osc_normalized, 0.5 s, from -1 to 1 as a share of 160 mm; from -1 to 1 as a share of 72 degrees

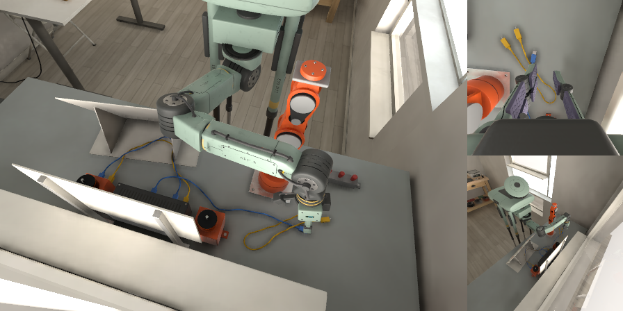R 677 311 166, 8 23 -97, 99 11 11, 30. Base. Camera 934 152 860, -50 -11 -86, -27 96 3

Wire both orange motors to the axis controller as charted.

[-0.305, 0.313, -0.387, -0.013, 0.069, 0.190, 0.50, 0.000, 0.000, 0.000]
